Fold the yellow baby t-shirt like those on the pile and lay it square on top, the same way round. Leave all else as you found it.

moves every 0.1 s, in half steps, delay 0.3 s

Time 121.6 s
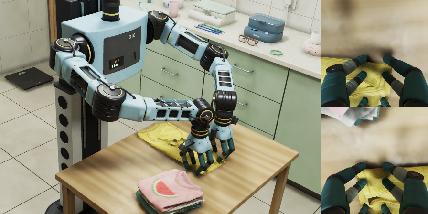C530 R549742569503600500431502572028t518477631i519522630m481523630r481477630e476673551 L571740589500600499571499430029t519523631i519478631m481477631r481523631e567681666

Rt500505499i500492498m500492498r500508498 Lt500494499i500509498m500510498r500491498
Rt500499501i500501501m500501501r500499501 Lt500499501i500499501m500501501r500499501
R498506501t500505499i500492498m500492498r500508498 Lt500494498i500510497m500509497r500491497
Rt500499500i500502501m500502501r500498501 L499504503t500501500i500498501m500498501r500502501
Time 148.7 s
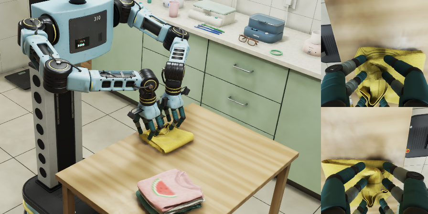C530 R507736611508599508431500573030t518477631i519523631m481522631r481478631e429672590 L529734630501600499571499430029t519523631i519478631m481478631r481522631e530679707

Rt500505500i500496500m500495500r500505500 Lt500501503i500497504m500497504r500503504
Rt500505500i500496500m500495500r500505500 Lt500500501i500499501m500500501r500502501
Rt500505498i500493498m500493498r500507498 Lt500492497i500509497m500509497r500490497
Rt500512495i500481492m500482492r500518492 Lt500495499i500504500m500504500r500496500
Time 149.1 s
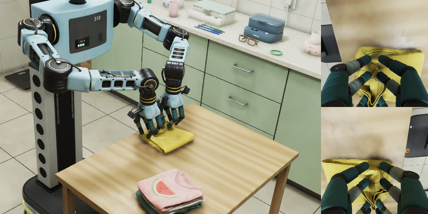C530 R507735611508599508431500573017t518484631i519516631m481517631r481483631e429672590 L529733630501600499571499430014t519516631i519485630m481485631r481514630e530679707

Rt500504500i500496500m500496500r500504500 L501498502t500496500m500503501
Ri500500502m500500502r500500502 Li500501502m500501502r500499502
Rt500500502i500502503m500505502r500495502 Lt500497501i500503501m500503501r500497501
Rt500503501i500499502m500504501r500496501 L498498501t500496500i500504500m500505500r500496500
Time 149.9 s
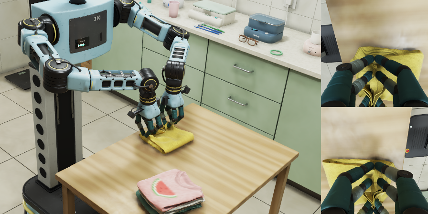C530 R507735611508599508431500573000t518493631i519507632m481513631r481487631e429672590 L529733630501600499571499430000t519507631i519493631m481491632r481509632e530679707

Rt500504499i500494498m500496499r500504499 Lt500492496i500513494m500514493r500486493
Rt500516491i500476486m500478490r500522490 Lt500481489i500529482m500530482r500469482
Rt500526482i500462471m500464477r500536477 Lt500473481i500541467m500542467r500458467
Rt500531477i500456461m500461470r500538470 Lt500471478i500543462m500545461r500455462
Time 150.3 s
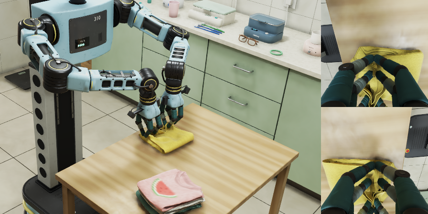C530 R507735611508599508431500573000t518495633i519507633m481512631r481488631e429672590 L529733630501600499571499430000t519504632i519493632m481492632r481509632e531679707

Rr500538470
Rt500529479m500462470
Lt500473480
hold
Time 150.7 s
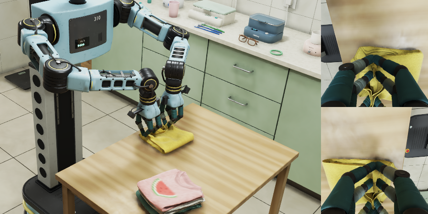C530 R507735611508599508431500573000t518497631i519506632m481508630r481492630e429672590 L529733630501600499571499430000t519502630i519494632m481493632r481508632e531679707

Lm500544462
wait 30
R496498501497500499500 L497500503497500499500
R496498501494500496500 L495500504494500496500
R494498502491500493500e489492493 L495500508493500492500
R492498501488500490500 L493500511490500489500
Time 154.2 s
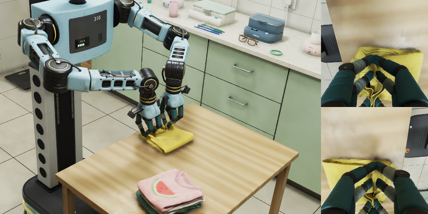C530 R507735611508599508431500573000t518497631i519506632m481508630r481492630e429672590 L529733630501600499571499430000t519502630i519494632m481493632r481508632e531679707

R490498502485500488500 L494500513488500485500
R491498503483502487500 L494500513486502484500
R489498506480502486500 L492498514485502482500
R488500507479502484500 L491496516483500483500
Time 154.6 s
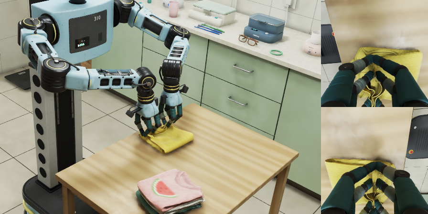C530 R506735611515599500432510572000t518497631i519506632m481508630r481492630e427671589 L528733631508599493571489430000t519502630i519494632m481493632r481508632e532679711

R488498507479502484500 L492498518482500481500
R487500505479502482500 L492502520482500481500
R489500506477502483500 L492504518480500482500
R489502504477500483500 L494502517480500482500
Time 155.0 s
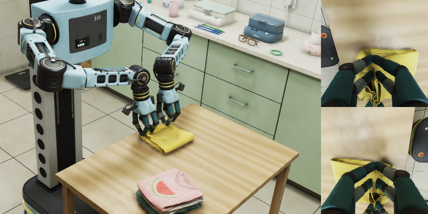C530 R505735611522597489434523571000t518497631i519506632m481508630r481492630e424670587 L527733633518597484569476431000t519502630i519494632m481493632r481508632e534680717

R488504507477500485500 L494504517480500482500
R488506507477502485500 L495506515480500482500
R489508506480502486500 L495508515481500483500
R491510505481502488500e505504502 L495510515484500485500
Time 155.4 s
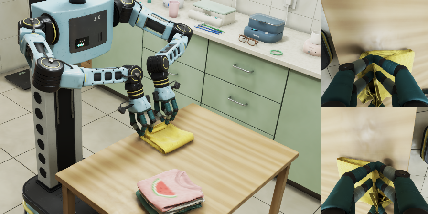C530 R503735612532592476437539568000t518497631i519506632m481507629r481492630e423670586 L526733636528592473565461435000t519502630i519494632m481493632r481508632e536681723

R493510505483502489500e505504502 L494510513486500486500
R493508505486502490500e508502504 L495510510487500488500
R493506505488500490500 L496510508490500491500
R493504505491500493500 L498508507491500493500
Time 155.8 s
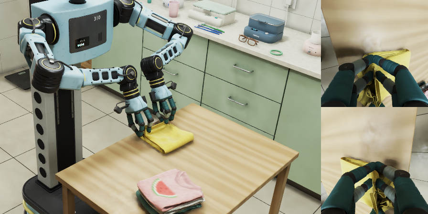C530 R502737612538586466442551563000t518497631i519506632m481507629r481492630e423671587 L526735638537586464561449440000t519502630i519494632m481493632r481508632e536683728

R494502502493500494500
L499502504497500497500
R498500501 L499500503
hold
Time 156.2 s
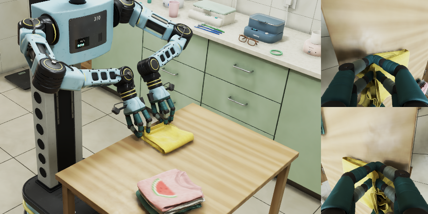C530 R501738613543582461444558560000t518497631i519506632m481507629r481492630e424671587 L525736639540582459558443442000t519502630i519494632m481494632r481508632e536685730

hold
Lr500455461
hold
hold
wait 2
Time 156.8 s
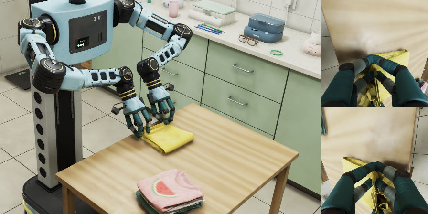C530 R502738613543581460445558560000t518497631i519506632m481507629r481492630e424671587 L525736639541582459558442443000t519502630i519494632m481494632r481508633e536685730

hold
hold
hold
hold
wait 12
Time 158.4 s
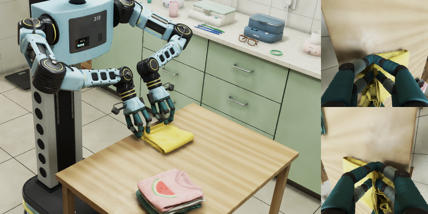C530 R501738613543581460445558560000t518497631i519506632m481507629r481492630e424671587 L525736639541581459558442443000t519502630i519494632m481494632r481508633e536685730

hold
hold
hold
hold
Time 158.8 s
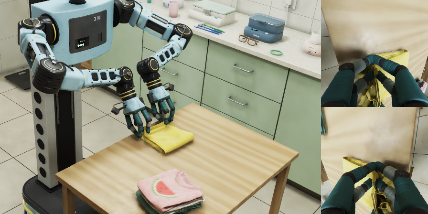C530 R502738613543581460445558560000t518497631i519506632m481507629r481492630e424671587 L525736639541582459558442443000t519502630i519494632m481495632r481508633e536685730

hold
hold
hold
hold
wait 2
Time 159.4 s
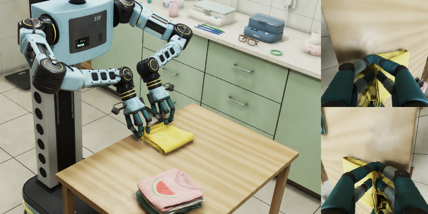C530 R501738613543581460445558560000t518497631i519506632m481507629r481492630e424671587 L525736639541582459558442443000t519502630i519494632m481495632r481509633e536685730

hold
hold
hold
hold
Lm500542463
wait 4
R496502501498500501500 L496498501
R493502505 L497498503
R492502507499502503500 L495498504
Rt500528479i500457462m500464471r500538470 Lt500473481i500543463m500542464r500455462
R496500506t500520486i500466474m500471481r500530480 L497496503t500481487i500534474m500533475r500463473
R497498503t500505496i500486491m500488495r500513494 L497494503t500495497i500515491m500513492r500482490
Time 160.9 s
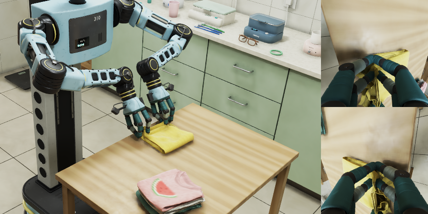C530 R501738613543581460444558559000t518497631i519506632m481507629r481492630e424672587 L525736639541582459558442443000t519502630i519494632m481495632r481509633e536685730

R496496501t500485500i500511498m500510501r500491500 L498492501t500515500i500490498m500488499r500508497
R496494501t500492500i500507499m500505501r500496501 L498492501t500507501i500495500m500495500r500501498
R496492501t500482501i500518500m500518501r500483501 L497490499t500516501i500484500m500482500r500514498
R496490501t500494501i500508501m500508501r500492501 L496490499t500506501i500493501m500491501r500507500
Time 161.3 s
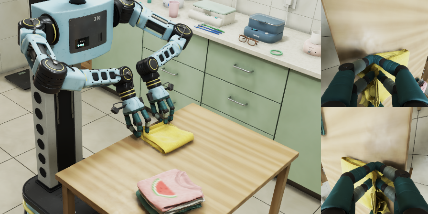C530 R501738614542582460444558560000t518495631i519506631m481508630r481491630e424672587 L525736640541582459558442443000t519505630i519494631m481494631r481510633e536684730

R498488501t500485500i500516500m500516500r500484500 L496488501t500515500i500483500m500484500r500516500
R498486501t500495500i500506500m500505500r500496500 L496486501t500504500i500495500m500496500r500504500
R499484503t500486500i500515500m500514500r500487500 L498484501502500499500t500514500i500485500m500487500r500514500
R497484503501500504500t500495500i500505500m500504500r500496500 L498484501503500501500t500504500i500495500m500496500r500504500
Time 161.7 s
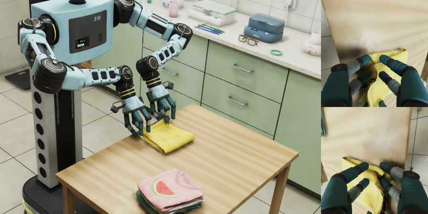C530 R500737614542582460445558560023t518480631i519520631m481521631r481479631e424671587 L525734639541582459558442443020t519519631i519482631m481480631r481519631e536684730

R496482501504500505500t500491500i500509500m500509500r500491500 L497484503506500504500t500511500i500489500m500489500r500511500
R494482502507500508500t500496500i500505500m500505500 L495484504507500508500t500504500i500495500m500495500r500504500
R494480502510500509500t500495500i500505500m500505500r500494500 L495482504508500510500t500506500i500493500m500493500r500507500
R495482504510500509500i500504500m500503500 L495480504508500510500
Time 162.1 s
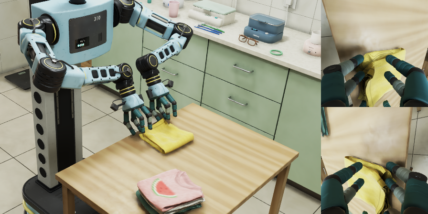C530 R500735614541582460444557560047t518468631i519531631m481531631r481469631e424670587 L524732639541582460558443442043t519530631i519470632m481471631r481530631e536683730

R495480504508500510500m500502500 L495478504510500509500t500503500
R494478507508500510500t500498500m500502500r500498500 L495476504510500509500m500498500r500502500
R494476507508500510500t500499500 L494476507510500509500i500499500
R495474508508500510500 L496476508508500510500
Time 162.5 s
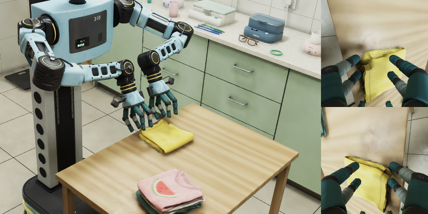C530 R499732614537586464441551563057t518463631i519536631m481536631r481464631e423668586 L524729640536586464561449440056t519536631i519464632m481464632r481536631e537681729

R496482506507500506500 L496482506
hold
R498496501
R498498501
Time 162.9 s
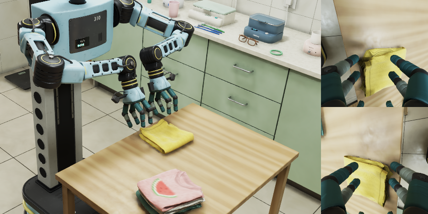C530 R498728616531590468438545565059t518462631i519537631m481538631r481462631e424666586 L523725641531590468564456437058t519537631i519463632m481463632r481537631e537679728

hold
Rt500501500i500499500m500499500r500501500 L500498500t500499500i500502500m500502500r500498500
R504500499501500502500t500504499i500493499m500493499r500507499 L503498497503500501500t500495499i500507499m500507499r500493499
R509500495504502505500t500504500i500496500m500496500r500504500 L506498493506500504500t500496500i500503500m500504500r500497500
R514498493507502506500t500508499i500488499m500488499r500512499 L510500488507502506500t500493499i500510499m500510499r500490499
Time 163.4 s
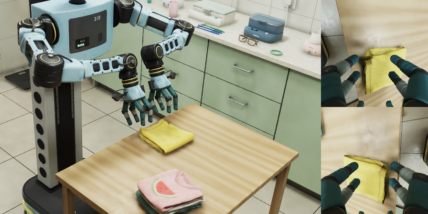C530 R498727616531590469438543565059t518462631i519537631m481538631r481462631e423666586 L523725641530590469564457437058t519537631i519463632m481463632r481537631e537679728

R518498491509502507500t500504500i500497500m500497500r500504500 L515500482509502507500t500496500i500503500m500503500r500497500
R522498490510500509500t500506499i500492499m500492499r500508499 L517500477510502509500t500494499i500510498m500510498r500490498
R525500487512500510500t500512498i500482496m500482496r500518496 L518500474512500510500t500496500i500503500m500503500r500497500
R526502484513500512500t500502500i500497500m500497500r500503500 L518500474513500512500t500495500i500509499m500508499r500492499
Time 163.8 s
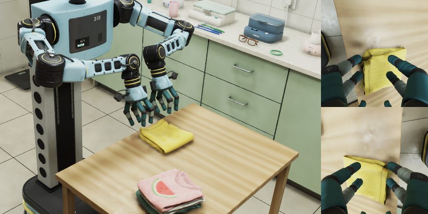C530 R501727614527592473437538568043t518469631i519529631m481529631r481471631e425666587 L525725639527592473565462434043t519530631i519471631m481471631r481529631e537679726

R526502484513502512500t500509499i500486497m500487497r500514497 L518500474513502512500t500488497i500518495m500518495r500482495
R526502484515502512500t500502501i500502502m500502502r500498502 L518502474514502514500t500496501i500503501m500503501r500497501
R524504483516502513500t500505500i500493499m500493499r500507499 L518504474514502514500t500498500i500502500m500502500r500498500
R522506484517502513500t500501501i500500502m500501502r500500502 L519506476516502515500t500490498i500514496m500513496r500487496
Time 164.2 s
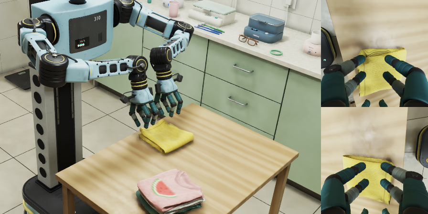C530 R505728612519596480435528571023t518478630i519517629m481518629r481483629e428666588 L529725634519596480567472431020t519521629i519484629m481483629r481517628e536678720

R520506484518502515500t500508501i500498501m500498501r500502501 L518506479516502515500t500491500i500502501m500502501r500499501
R519506489518502515500t500506501i500499502m500499502r500501502 L515508482516502515500t500495501i500500502m500500502r500500502
R517506489516502515500i500497501m500497501r500503501 L513508484516502515500t500500502i500498503m500498503r500502503
R512506493514502514500t500505500i500496500m500496500r500504500 L510510488516502513500t500497501i500501502m500501502
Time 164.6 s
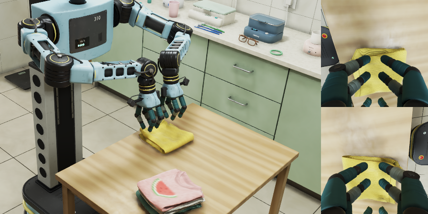C530 R509729609511599490434515574016t518484631i519516630m481516630r481484630e432667591 L532727630510599490568486428008t519513630i519489629m481488629r481512629e534677713

R509510495513502512500t500505500i500495500m500495500r500505500 L507510491513500512500i500504501m500503501r500497501
R503514497t500505500i500495500m500495500r500505500 L504512494509500507500t500495500i500505500m500505500r500496500
R501518497t500505500i500495500m500495500r500505500 L502516495t500495500i500506500m500505500r500496500
R500520500t500505500i500495500m500495500r500505500 L501520497t500495500i500506500m500506500r500495500
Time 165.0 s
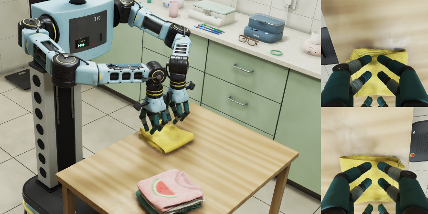C530 R511730608503600498434503575007t518489631i519512631m481513631r481488631e436669594 L534728628502600498569497427006t519511631i519488631m481487631r481513631e531676706

R500520500t500504500i500495500m500495500r500505500 L499522498t500496500m500505500r500496500
R500520500t500503498i500495498m500496498r500504498 L499520498m500504500r500496501
R500520500t500513493i500481490m500482490r500518490 L498520501t500496498i500506497m500505498r500496498
R498518501t500523486i500467477m500468478r500532478 L498518501t500487493i500521489m500519490r500482490
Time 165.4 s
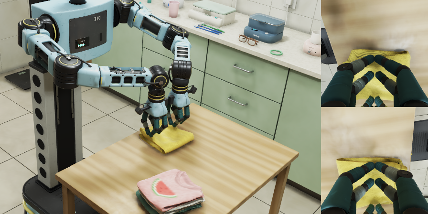C530 R512734608501600500434501575000t518494632i519508632m481508631r481493631e437671595 L534732627500600500568500427000t519506632i519493632m481493631r481508631e529677704

R498514501500500500500t500529480i500459466m500461467r500539467 L500516500t500477486i500535476m500532477r500468478
R498508501 L500510500t500471479i500542464m500540465r500461467
hold
Ri500460466r500538467 Lt500472480i500541464
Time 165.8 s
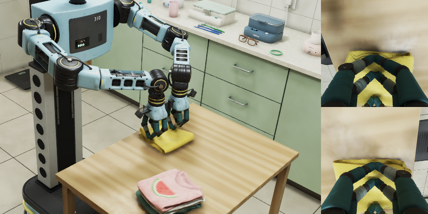C530 R512737608501600500434501575000t518496630i519506631m481505630r481496630e437672596 L534735627500600500569500427000t519505631i519495631m481496631r481506630e529679704

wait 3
R498500501 L499500503
R498502501
L499502503
L498502501
R498502501 L498502501
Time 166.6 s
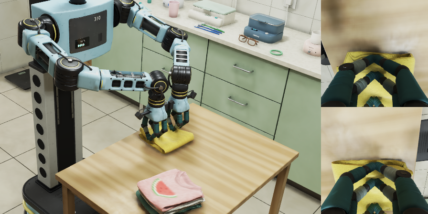C530 R512738607501600500434501575000t518497630i519506631m481505630r481496630e438672596 L534736627500600500569500427000t519504630i519495631m481496630r481505630e529679704

L498502501
R498502501
R497502503 L499502503
R497502503
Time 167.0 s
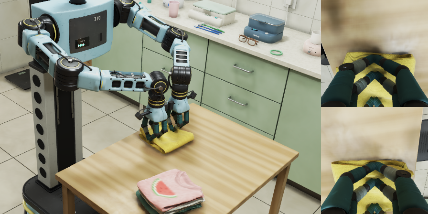C530 R512738607501600500434501575000t518497630i519506631m481505630r481496630e438673596 L535736627500600500569500427000t519504630i519495631m481496630r481505630e528679703

L498502501
R498502501 L498502501
R496502501 L497502503
R493502505500498500500 L495502508497500499500
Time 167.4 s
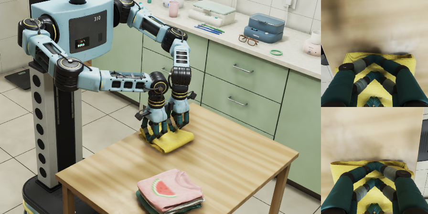C530 R512739608501600500434501575000t518497630i519506631m481505630r481496630e438673596 L535737627500600500569500427000t519504630i519495631m481496630r481505630e528679704

R491502510 L490502514497498499500
R488502513499496498500 L487502517
R487502516 L483502517500496500500
R482502515500496500500 L482502520500496500500
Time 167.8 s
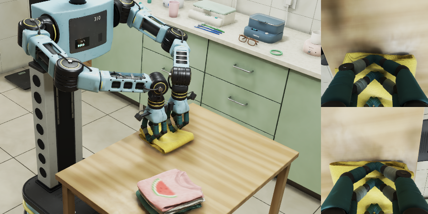C530 R511739608501600500434501575000t518497630i519506631m481505630r481496630e437673596 L534737627501600499569499427000t519504630i519495631m481496630r481505630e529680705

R480502516500496500500 L478502521500496500500
R479502518500494500500 L476502522500496500500
R480502520 L477502523501496502500
R480502520502494499500 L475502524501494502500
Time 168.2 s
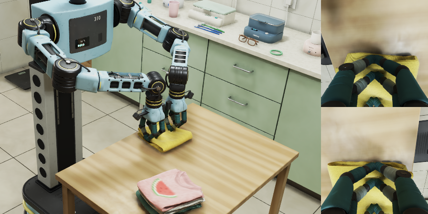C530 R509740610502600499432502574000t518497630i519506631m481505630r481496630e435674594 L532738630501600499570498429000t519504630i519495631m481496630r481505630e530681708

R480502520 L475502524
R480500520501494502500 L475502524500494500500
R479500518 L477500523
R479500518501494502500 L479500523500496500500
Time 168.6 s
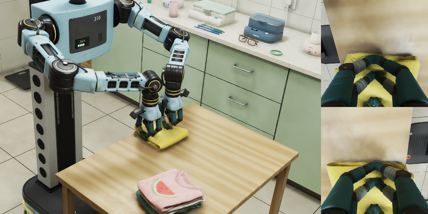C530 R506740613502600500430502571000t518497630i519506631m481505630r481496630e433674593 L528738634501600499572499431000t519504630i519495631m481496630r481505630e532682712

R481502518 L478500521503496501500
R483502517500496500500 L480502520503496501500
R484500514500496500500 L481502518
R486500514 L484502514500496500500
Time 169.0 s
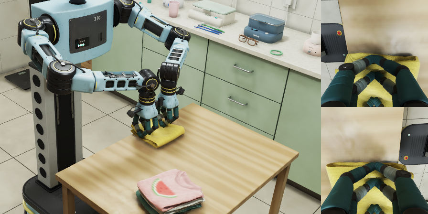C530 R503740616502600500428501569000t518497630i519506631m481505630r481496630e431674592 L524738637501600498574498433000t519504630i519495631m481496630r481505630e533683715

R489500510 L489500510
L494500507
hold
hold
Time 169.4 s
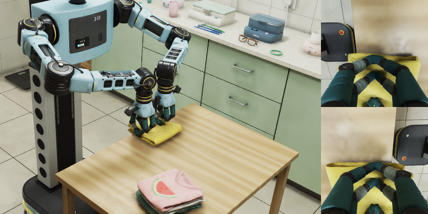C530 R500740619502600500427501568000t518497630i519506631m481505630r481496630e430675591 L521739640501600499575499434000t519504630i519495631m481496630r481505630e533683717

hold
R496496501 L498496501
R496490501 L498490501
R498484501497500499500 L498484501499500498500
R500478500 L499478503
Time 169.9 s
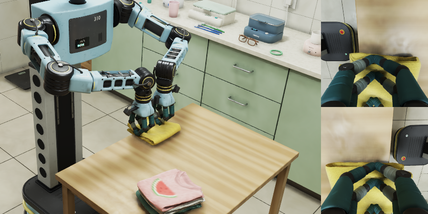C530 R500740619502600500427501568000t518497630i519506631m481505630r481496630e430675591 L521739641501600499576499435000t519504630i519495631m481496630r481505630e533683717

R500474500 L501474502
R498472501499498498500 L501472502499500498500
R496470501499498496500 L501472502
R496468501t500527481m500462468r500538468 L500470500497500497500t500473481m500538466r500462468
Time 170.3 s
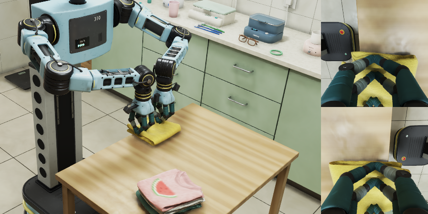C530 R500737619502600499427502568000t518497630i519506631m481505630r481496630e430673591 L521735641501600499576498435000t519504630i519495631m481496630r481505630e534682717

R497466503495500493500t500520487i500468477m500470478r500530478 L500466500493500494500t500480487i500533475m500530477r500470478
R499462503492500490500t500504497i500488493m500490494r500510494 L500462500488502491500t500495497i500512492m500510493r500489494
R497460503489498481500t500488501i500509500m500509501r500490501 L497460503483502487500t500511501i500491499m500489500r500509500
R497460503487498475500t500492501i500507500m500507501r500492501 L495460504477502485500t500508501i500493500m500492501r500506501
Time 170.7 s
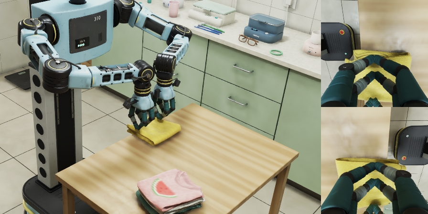C530 R500731619505600498426506567000t518496630i519506631m481505630r481496630e429671590 L521730640504600496576495435000t519504630i519495631m481496631r481506630e534680717

R495458504485498471500t500484501i500516501m500516501r500483501 L492458503474502482500t500516501i500483501m500483501r500516501
R495458504485498469500t500494501i500507501m500507501r500493501 L492456503472502481500t500506501i500493501m500493501r500507501
R497458503484498468500t500485500i500516500m500516500r500484500 L494456502469502479500t500515500i500484500m500484500r500516500
R499460504483498466500t500496500i500506500m500506500r500495500 L496458501469502479500t500504500i500495500m500495500r500506500
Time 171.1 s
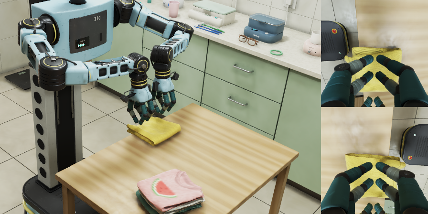C530 R500725619517598491427519566012t518486631i519513631m481513631r481487631e425668587 L521724641512598485574481435011t519514631i519487631m481487631r481513631e536678722

R499462504481498466500t500486500i500515500m500515500r500485500 L497462503468504478500t500514500i500485500m500485500r500515500
R499464503481496466500t500496500i500505500m500505500r500495500 L497464503468504478500t500504500i500495500m500495500r500505500
R499468503482496468500t500486500i500515500m500515500r500485500e480488492 L497468503470504477500t500514500i500485500m500485500r500515500
R499470503480496469500t500496500i500505500m500505500r500495500 L496468501473504478500t500504500i500495500m500495500r500505500
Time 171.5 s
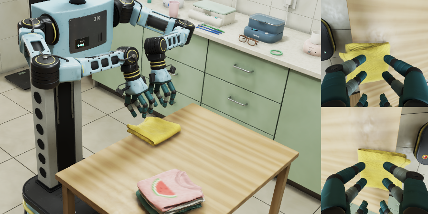C530 R500718619536591482432540562036t518474631i519526631m481526631r481475631e420666585 L520716641523592467569461440035t519526631i519475631m481475631r481525631e538677728

R499472504480496469500t500486500i500515500m500515500r500485500 L494472502473504478500t500514500i500485500m500485500r500515500
R499474504481496471500t500495500i500505500m500505500r500495500 L496474499473504478500t500505500i500495500m500495500r500505500
R500476506481496473500t500485499i500515499m500515499r500485499 L496476499475504477500t500515499i500485499m500485499r500515499
R500480506481496473500t500494499i500506499m500506499r500494499 L497478499475502477500t500506499i500493499m500494499r500506499
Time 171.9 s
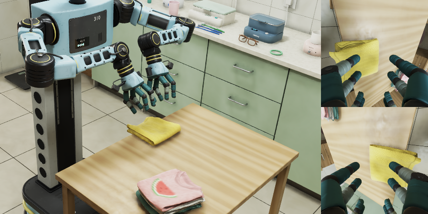C530 R501713619553580473440558555058t518463632i519537632m481537632r481463632e417665583 L520711641534581452562442446057t519537632i519463632m481463632r481537631e538676733

R499482504482496475500t500486500i500515500m500515500r500485500 L496482499477504479500t500514500i500485500m500485500r500515500
R499484504483496476500t500495500i500506500m500506500r500494500 L495486498478504480500t500505500i500494500m500494500r500506500
R501484502485498478500t500489500i500512500m500512500r500488500 L497488497480504482500t500511500i500488500m500488500r500512500
R501486502486498480500t500494500i500507500m500507500r500493500 L497490497481502483500t500506500i500493500m500493500r500507500e499504509
